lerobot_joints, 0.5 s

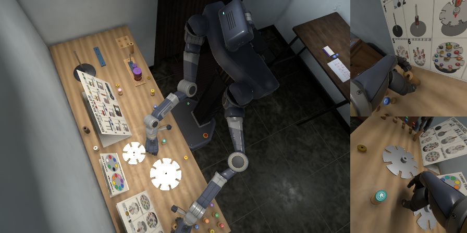R joints -57 49 49 48 -4 -62 -56, 494 199 44, 0 0 -100, 34 94 0, 25, tips 15 19 124, 15 75 126, 7 44 74, -10 40 66, -22 39 60. L joints 62 78 -113 34 95 -30 28, 574 643 95, 13 -12 -98, -68 -74 0, 46, tips 15 -16 124, 24 -77 125, 6 -78 125, -10 -40 66, -21 -39 60. Torso joints 649. Base. Camera 656 430 1393, -26 -26 -93, -89 44 13
{"right_j1.pos": -56.8, "right_j2.pos": 48.6, "right_j3.pos": 49.3, "right_j4.pos": 47.6, "right_j5.pos": -4.4, "right_j6.pos": -61.7, "right_j7.pos": -56.4, "right_grip.pos": 26, "right_thumb_x.pos": 14.5, "right_thumb_y.pos": 19.0, "right_thumb_z.pos": 124.3, "right_index_x.pos": 15.1, "right_index_y.pos": 74.6, "right_index_z.pos": 125.6, "right_middle_x.pos": 6.6, "right_middle_y.pos": 43.7, "right_middle_z.pos": 73.7, "right_ring_x.pos": -10.2, "right_ring_y.pos": 39.8, "right_ring_z.pos": 65.7, "right_little_x.pos": -21.6, "right_little_y.pos": 38.7, "right_little_z.pos": 59.6, "left_j1.pos": 61.7, "left_j2.pos": 78.3, "left_j3.pos": -112.8, "left_j4.pos": 33.7, "left_j5.pos": 94.9, "left_j6.pos": -29.6, "left_j7.pos": 28.1, "left_grip.pos": 48, "left_thumb_x.pos": 15.0, "left_thumb_y.pos": -16.4, "left_thumb_z.pos": 124.3, "left_index_x.pos": 23.8, "left_index_y.pos": -77.5, "left_index_z.pos": 125.5, "left_middle_x.pos": 6.3, "left_middle_y.pos": -77.6, "left_middle_z.pos": 125.3, "left_ring_x.pos": -9.8, "left_ring_y.pos": -40.2, "left_ring_z.pos": 66.2, "left_little_x.pos": -21.3, "left_little_y.pos": -39.0, "left_little_z.pos": 60.0, "t1.pos": 649.2, "forward.pos": 0.0, "left.pos": 0.0, "turn_left.pos": 0.0}

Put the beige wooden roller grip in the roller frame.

{"right_j1.pos": -56.8, "right_j2.pos": 48.6, "right_j3.pos": 49.3, "right_j4.pos": 47.6, "right_j5.pos": -4.4, "right_j6.pos": -61.7, "right_j7.pos": -56.4, "right_grip.pos": 26, "right_thumb_x.pos": 14.6, "right_thumb_y.pos": 19.7, "right_thumb_z.pos": 124.3, "right_index_x.pos": 15.1, "right_index_y.pos": 74.5, "right_index_z.pos": 125.6, "right_middle_x.pos": 6.6, "right_middle_y.pos": 43.8, "right_middle_z.pos": 73.6, "right_ring_x.pos": -10.3, "right_ring_y.pos": 39.8, "right_ring_z.pos": 65.7, "right_little_x.pos": -21.4, "right_little_y.pos": 39.2, "right_little_z.pos": 59.5, "left_j1.pos": 62.0, "left_j2.pos": 78.3, "left_j3.pos": -112.6, "left_j4.pos": 33.8, "left_j5.pos": 94.8, "left_j6.pos": -29.6, "left_j7.pos": 27.9, "left_grip.pos": 21, "left_thumb_x.pos": 15.1, "left_thumb_y.pos": -29.6, "left_thumb_z.pos": 124.3, "left_index_x.pos": 23.8, "left_index_y.pos": -62.9, "left_index_z.pos": 125.5, "left_middle_x.pos": 6.3, "left_middle_y.pos": -64.1, "left_middle_z.pos": 125.3, "left_ring_x.pos": -10.3, "left_ring_y.pos": -40.2, "left_ring_z.pos": 66.2, "left_little_x.pos": -21.5, "left_little_y.pos": -39.1, "left_little_z.pos": 59.9, "t1.pos": 649.2, "forward.pos": 0.0, "left.pos": 0.0, "turn_left.pos": 0.0}
